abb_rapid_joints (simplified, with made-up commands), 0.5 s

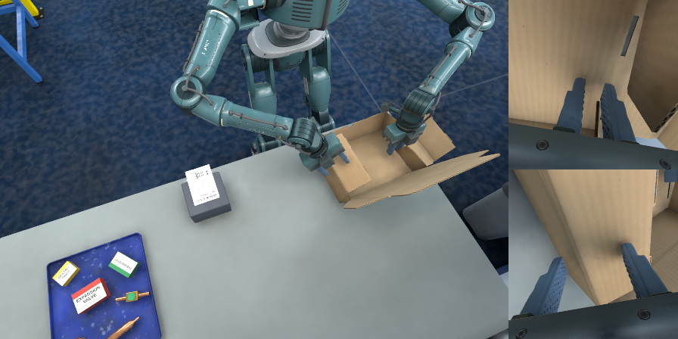R joints 68 44 -79 99 82 -52 52, 512 -85 93, 24 54 -81, -6 84 54, 59. L joints 74 36 -92 94 67 -76 63, 501 153 27, 17 2 -99, -2 100 1, 18. Torso joints 387. Base. Camera 781 -430 876, -39 13 -91, 33 94 -1
T_ROB_R: MoveAbsJ [68.1,43.8,-79.4,99.4,82.1,-52.4,52.4], v10, fine, tool0;
T_ROB_R: g_MoveTo 59.2;
T_ROB_L: MoveAbsJ [74.2,35.9,-92.2,94.5,67.0,-75.9,63.3], v10, fine, tool0;
T_ROB_L: g_MoveTo 18.4;
Set_torso [387.2];
Set_base [0.0,0.0,0.0];

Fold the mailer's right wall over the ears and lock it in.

T_ROB_R: MoveAbsJ [66.1,44.5,-77.9,97.7,86.8,-50.5,47.8], v20, fine, tool0;
T_ROB_R: g_MoveTo 58.8;
T_ROB_L: MoveAbsJ [75.2,38.5,-91.2,94.8,68.7,-76.6,60.2], v50, fine, tool0;
T_ROB_L: g_MoveTo 70.3;
